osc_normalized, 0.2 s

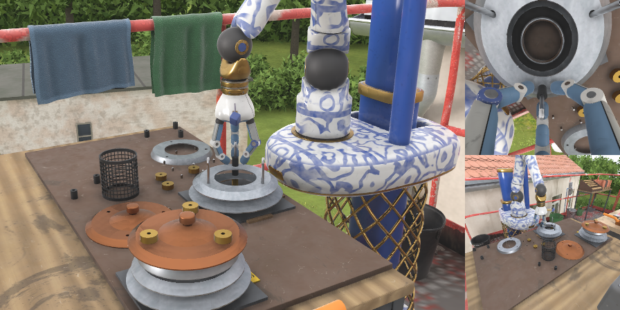R 353 56 894, 0 2 -100, 50 -86 -2, 28, tips 0 -22 147, 18 11 146, -19 11 147. Base. Camera 955 1092 1361, -46 -81 -36, -87 50 0

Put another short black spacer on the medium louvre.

[0.001, 0.000, 0.106, 0.000, 0.000, 0.000, 0.57, 0.000, 0.000, 0.000, 0.000, 0.000, 0.000, 0.000, 0.000, 0.000, 0.000, 0.000, 0.000]
